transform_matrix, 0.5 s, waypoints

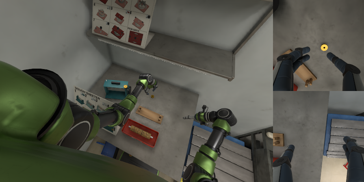R 518 -240 1029, 17 0 -98, 17 -98 3, 126, tips 0 -75 146, 12 74 147, -12 74 147. L 649 156 967, -1 0 -100, 79 -61 -1, 45, tips 0 31 146, 12 -31 147, -12 -30 146. Base. Head 26 57. Camera 97 30 1834, 49 24 -84, 44 -90 0
right matrix: 0.970 0.171 0.175 0.518 0.174 -0.985 0.000 -0.240 0.172 0.030 -0.985 1.029; gripper: 0.126; thumb: 0.000 -0.075 0.146; index: 0.012 0.074 0.147; middle: -0.012 0.074 0.147
left matrix: 0.608 0.794 -0.007 0.649 0.794 -0.608 0.000 0.156 -0.004 -0.006 -1.000 0.967; gripper: 0.045; thumb: 0.000 0.031 0.146; index: 0.012 -0.031 0.147; middle: -0.012 -0.030 0.146
base: 0.000 0.000 0.000
head: 0.451 0.999

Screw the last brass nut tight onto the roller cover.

right matrix: 0.970 0.171 0.175 0.518 0.174 -0.985 0.001 -0.240 0.172 0.030 -0.985 1.029
left matrix: 0.637 0.771 -0.001 0.661 0.771 -0.637 0.004 0.130 0.003 -0.003 -1.000 0.927; index: 0.012 -0.030 0.147; middle: -0.012 -0.031 0.146
head: 0.448 0.999
